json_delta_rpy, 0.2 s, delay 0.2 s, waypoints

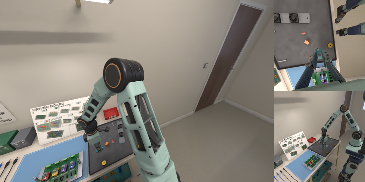R 412 178 102, 0 0 -100, -100 -8 0, 20. Base. Camera 1 95 742, 78 -38 -51, -44 -90 0

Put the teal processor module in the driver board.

{"arm": {"position": {"x": -3.5, "y": 28.9, "z": 1.7}, "rotation": {"roll": 0.2, "pitch": -0.1, "yaw": -17.4}, "grip": 0.00}, "base": {"forward": -0.6, "left": -0.1, "turn_left": 0.0}}
